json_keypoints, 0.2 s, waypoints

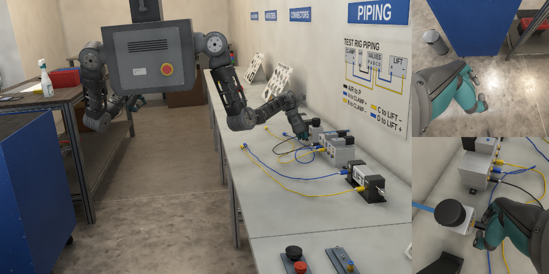R 275 -668 835, 45 -39 -81, -88 -4 -47, 13, tips 17 28 106, 17 67 108, 6 44 73, -10 40 65. L 507 195 990, 53 -27 -80, 28 -84 47, 13, tips 17 -27 106, 17 -67 108, 6 -44 74, -10 -41 66. Base. Camera -1489 -251 1447, 95 5 -31, 2 -100 -9
{"right": {"points": [221.4, -621.0, 931.2, 289.4, -667.1, 842.2, 260.4, -668.5, 826.9], "thumb": [16.9, 27.5, 106.2], "index": [17.2, 67.0, 108.1], "middle": [6.3, 43.6, 73.2], "ring": [-9.8, 40.5, 65.3]}, "left": {"points": [443.0, 227.5, 1086.2, 511.5, 180.9, 997.9, 502.3, 208.6, 982.3], "thumb": [17.5, -27.2, 106.1], "index": [17.3, -66.9, 107.6], "middle": [5.9, -43.6, 74.1], "ring": [-9.9, -40.8, 65.8]}, "base": [0.0, 0.0, 0.000]}

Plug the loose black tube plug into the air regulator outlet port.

{"right": {"points": [218.8, -618.3, 935.6, 287.0, -664.7, 846.8, 257.6, -666.1, 831.3], "thumb": [17.0, 27.5, 106.9], "index": [16.9, 66.8, 108.1], "middle": [6.3, 43.7, 74.4], "ring": [-9.9, 40.1, 65.9]}, "left": {"points": [443.0, 227.5, 1086.3, 511.6, 180.8, 998.0, 502.3, 208.7, 982.3], "thumb": [17.5, -26.8, 105.7], "index": [17.9, -66.6, 107.5], "middle": [5.8, -43.6, 74.1], "ring": [-9.9, -40.8, 65.9]}, "base": [-0.1, 0.0, 0.000]}
